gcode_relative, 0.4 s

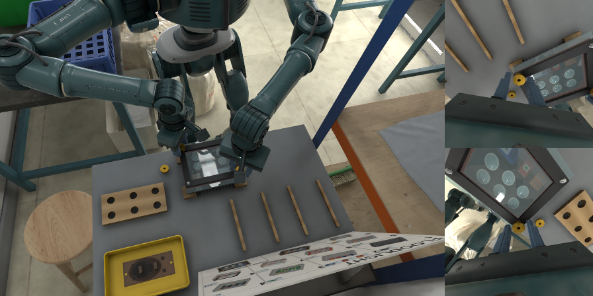R 368 -240 77, 0 0 -100, 68 -73 0, 33. L 503 -121 78, 0 -1 -100, -78 -63 1, 33. Base. Camera 759 -321 738, -44 24 -86, 44 90 3

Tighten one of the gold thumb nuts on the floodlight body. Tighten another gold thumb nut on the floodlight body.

T1 G91 G1 X0.1 Y0.1 Z-0.4 A0.1 B-0.2 C51.1 S33.1
T2 G91 G1 X0.3 Y0.1 Z-0.7 A0.4 B0.1 C46.7 S33.1
